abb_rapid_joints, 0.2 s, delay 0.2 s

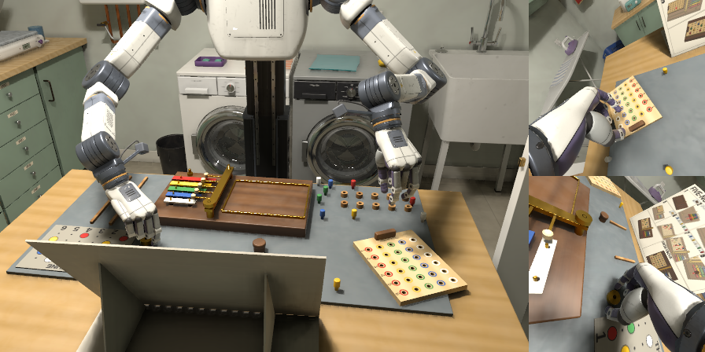R joints 43 33 -51 65 78 -53 -47, 619 -198 877, 0 0 -100, 53 85 0, 24, tips 15 19 124, 15 73 125, 6 43 74, -10 40 66, -21 39 59. L joints 24 46 -28 106 22 -81 54, 561 342 988, 0 0 -100, -91 -41 1, 12, tips 11 -26 124, 21 -72 125, 6 -34 78, -12 -67 121, -18 -33 68. Torso joints 840. Base. Camera 1418 181 1490, -87 -11 -48, -12 99 -2
T_ROB_R: MoveAbsJ [42.7,32.8,-50.8,65.4,78.1,-53.3,-46.9], vmax, fine, tool0;
T_ROB_R: g_MoveTo 24.2;
T_ROB_R: Set_thumb [15.4,19.0,124.4];
T_ROB_R: Set_index [15.4,72.9,125.1];
T_ROB_R: Set_middle [6.0,43.5,73.7];
T_ROB_R: Set_ring [-10.0,40.2,65.6];
T_ROB_R: Set_little [-21.5,39.4,59.5];
T_ROB_L: MoveAbsJ [23.6,46.1,-27.7,106.0,22.2,-81.2,54.4], vmax, fine, tool0;
T_ROB_L: g_MoveTo 11.8;
T_ROB_L: Set_thumb [11.1,-26.1,124.4];
T_ROB_L: Set_index [21.1,-72.2,125.2];
T_ROB_L: Set_middle [5.8,-33.5,78.0];
T_ROB_L: Set_ring [-12.4,-66.5,121.2];
T_ROB_L: Set_little [-17.7,-32.7,67.8];
Set_torso [839.5];
Set_base [0.0,0.0,0.0];

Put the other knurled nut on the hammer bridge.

T_ROB_R: MoveAbsJ [42.7,32.5,-50.8,64.9,78.0,-53.1,-47.2], vmax, fine, tool0;
T_ROB_R: g_MoveTo 26.1;
T_ROB_R: Set_thumb [15.4,18.0,124.4];
T_ROB_R: Set_index [15.4,74.9,125.1];
T_ROB_R: Set_middle [6.0,43.5,74.7];
T_ROB_R: Set_ring [-10.0,40.2,66.6];
T_ROB_R: Set_little [-21.4,39.3,59.0];
T_ROB_L: g_MoveTo 11.6;
T_ROB_L: Set_thumb [10.9,-26.3,124.4];
T_ROB_L: Set_index [21.1,-72.1,125.1];
T_ROB_L: Set_middle [5.8,-33.5,77.9];
T_ROB_L: Set_ring [-12.2,-66.2,120.6];
T_ROB_L: Set_little [-17.6,-32.7,67.7];
